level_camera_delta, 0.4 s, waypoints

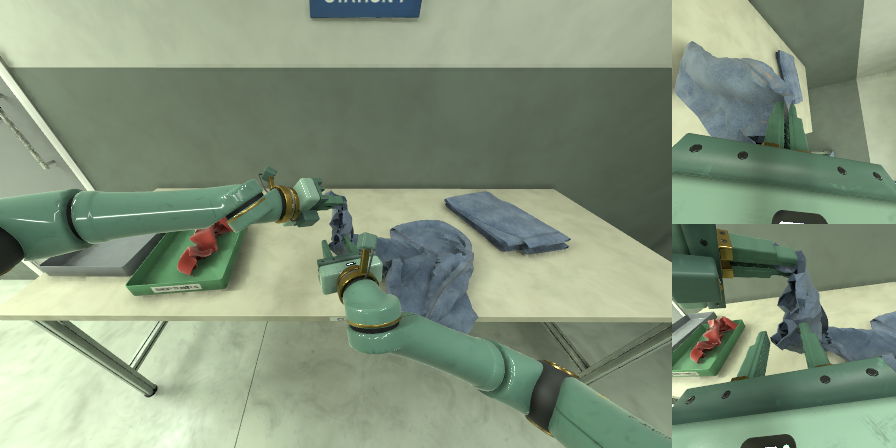R 0 336 368, -25 17 95, 97 0 26, 39. L 0 271 438, 72 34 60, 59 -77 -26, 3. Base. Head 0 37. Camera 1394, 0 60 80, 100 0 0

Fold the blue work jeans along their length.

R500500499500500500485 L500499499500500499499 B500500500 E500501
